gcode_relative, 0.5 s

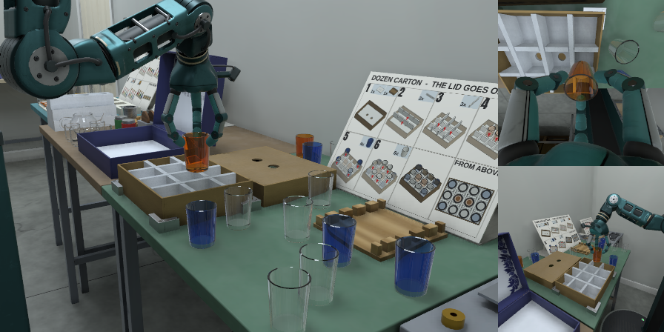R 332 31 159, 0 -1 -100, -68 -74 1, 47, tips 0 -32 152, 28 16 152, -28 16 152. Base. Camera -238 -671 363, 69 67 -28, 70 -72 0

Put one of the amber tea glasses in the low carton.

G91 G1 X15.0 Y46.2 Z-15.7 A-0.1 B-0.1 C4.6 S32.8
